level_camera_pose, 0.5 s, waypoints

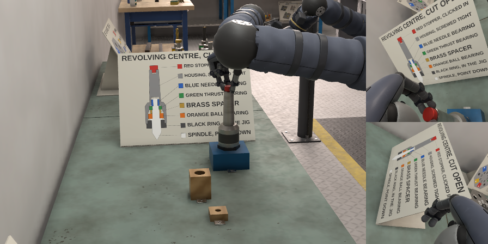R 280 390 1724, 0 100 0, -92 0 38, 47, tips 15 16 124, 24 78 126, 6 78 125, -10 40 66, -21 39 59. L 114 385 1497, -1 100 1, 55 1 -84, 14, tips 14 -30 123, 24 -59 125, 6 -59 123, -10 -41 58, -21 -40 53. Base. Camera 609, -1 31 95, 100 3 0
R570598681500600500408500538047t500500500i500500500m500500500r500500500l500500500 L529596624499600501555501416014t500500500i500500500m500500500r500500500l500500500 B500500500

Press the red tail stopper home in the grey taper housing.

R569598681500600500408500538047 L528597624500600500555500416000t503481494i498508497m500506498r500499499l500498498
